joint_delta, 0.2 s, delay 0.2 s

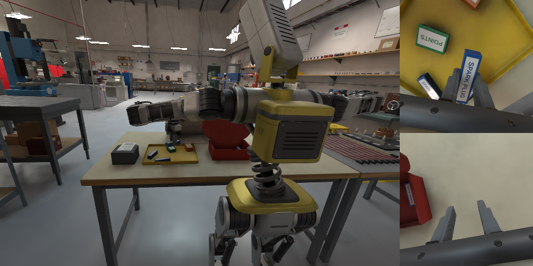R joints 96 73 -96 125 75 -77 54, 422 -285 202, 34 0 -94, 0 -100 0, 39. L joints 56 66 -63 97 76 -87 -28, 429 369 98, 0 0 -100, -83 -56 0, 23. Torso joints 442. Base. Camera -512 311 485, 94 -10 -32, -9 -99 5

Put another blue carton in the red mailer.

R500501500499500501499500 L504472503511490483603490 B500500500
